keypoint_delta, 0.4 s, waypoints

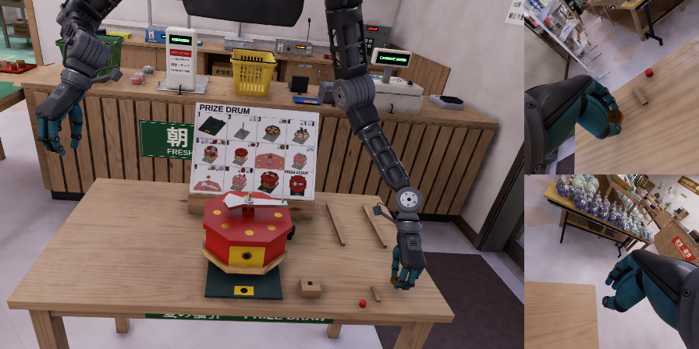R -414 374 754, 0 100 0, -44 0 -90, 22, tips 15 29 124, 24 66 126, 7 65 125, -10 41 66. L 448 682 732, 0 100 0, -5 0 100, 23, tips 15 -26 124, 24 -65 125, 6 -62 125, -10 -40 59. Base. Camera 1516, 5 47 88, 99 -10 0

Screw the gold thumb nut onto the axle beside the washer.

R500500500500500500500500500t500500500i500500500m500500500r500499500 L500473500501500485498500514t501483495i498509498m500508497r500499497 B500500500
